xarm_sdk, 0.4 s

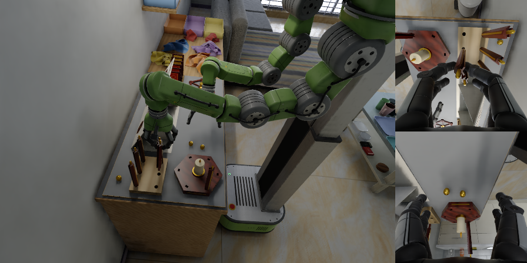R 406 13 925, 2 43 -90, -100 4 0, 126, tips 19 -74 147, 18 74 147, -18 74 147, -18 -74 147. L 578 239 1026, 1 0 -100, 100 -3 1, 9, tips 18 10 146, 18 -15 147, -18 -31 146, -18 31 147. Base. Camera 475 736 1645, -4 -68 -74, -100 -3 8
right.set_servo_cartesian([406.5, 13.4, 925.4, -180.0, 25.3, -92.2])
right.set_gripper_position(850)
right.move_thumb(18.7, -73.7, 146.8)
right.move_index(18.4, 74.3, 146.7)
right.move_middle(-18.4, 74.0, 146.7)
right.move_ring(-18.4, -73.8, 146.5)
left.set_servo_cartesian([577.5, 238.6, 1026.0, 179.6, 0.2, 88.2])
left.set_gripper_position(61)
left.move_thumb(18.4, 9.8, 146.4)
left.move_index(18.4, -15.2, 146.6)
left.move_middle(-18.4, -31.5, 146.3)
left.move_ring(-18.4, 31.4, 146.5)
base.move(0.0, 0.0, 0.0)

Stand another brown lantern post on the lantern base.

right.set_servo_cartesian([406.1, 13.5, 925.6, -179.9, 25.2, -92.2])
right.move_index(18.4, 73.9, 146.7)
right.move_middle(-18.4, 73.9, 146.8)
right.move_ring(-18.4, -74.5, 146.5)
left.set_servo_cartesian([521.9, 225.2, 1036.0, 179.9, 0.2, 88.2])
left.set_gripper_position(0)
left.move_thumb(18.4, -8.0, 137.7)
left.move_index(18.4, 5.9, 136.7)
left.move_middle(-18.4, -31.0, 146.0)
left.move_ring(-18.4, 31.4, 146.6)
base.move(0.1, -0.1, 0.0)
